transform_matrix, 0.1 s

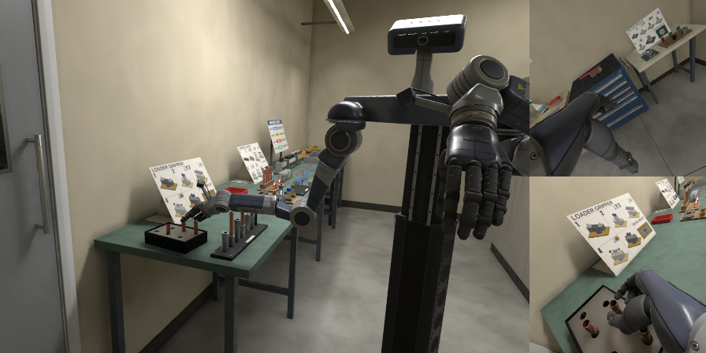R 342 -778 103, 57 -57 -59, -71 -71 0, 13, tips 15 27 124, 15 66 125, 6 43 74, -10 40 66, -21 39 59. L 516 268 416, 13 -4 -99, -89 -45 -9, 96, tips 15 12 123, 21 -106 124, 4 -106 125, -13 -107 122, -28 -104 102. Base. Camera 1027 432 561, -67 -72 -20, -73 68 3
right matrix: 0.417 -0.706 0.572 0.342 -0.415 -0.708 -0.571 -0.778 0.809 0.000 -0.588 0.103; gripper: 0.013; thumb: 0.015 0.027 0.124; index: 0.015 0.066 0.125; middle: 0.006 0.043 0.074; ring: -0.010 0.040 0.066; little: -0.021 0.039 0.059
left matrix: 0.440 -0.889 0.126 0.516 -0.893 -0.448 -0.044 0.268 0.096 -0.093 -0.991 0.416; gripper: 0.096; thumb: 0.015 0.012 0.123; index: 0.021 -0.106 0.124; middle: 0.004 -0.106 0.125; ring: -0.013 -0.107 0.122; little: -0.028 -0.104 0.102
base: 0.000 0.000 0.000

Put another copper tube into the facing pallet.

right matrix: 0.417 -0.706 0.572 0.342 -0.416 -0.708 -0.571 -0.778 0.808 0.000 -0.589 0.098; gripper: 0.008; thumb: 0.015 0.030 0.124; index: 0.015 0.062 0.125; middle: 0.006 0.043 0.073
left matrix: 0.440 -0.889 0.127 0.516 -0.893 -0.448 -0.045 0.268 0.097 -0.093 -0.991 0.416
